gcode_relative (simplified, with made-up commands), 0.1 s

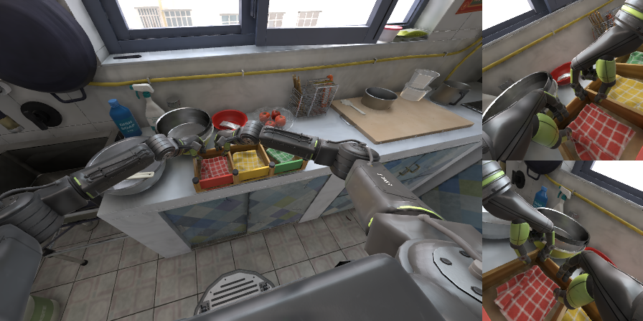R 606 -66 108, 10 26 -96, 93 32 19, 18, tips 15 30 124, 24 63 125, 6 63 125, -10 40 66, -21 39 60. L 608 20 106, 9 -26 -96, -91 36 -19, 18, tips 15 -30 125, 24 -63 125, 6 -63 125, -10 -40 66, -22 -39 59. Base. Head -15 48. Camera 101 -21 604, 64 -17 -74, -26 -97 0

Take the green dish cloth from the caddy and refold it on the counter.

T1 G91 G1 X0.1 Y1.1 Z0.1 A0.0 B0.0 C0.0 S17.7
T2 G91 G1 X0.0 Y1.0 Z0.0 A0.0 B0.0 C0.0 S18.7
M100 (base) 0.0 -2.4 0.0
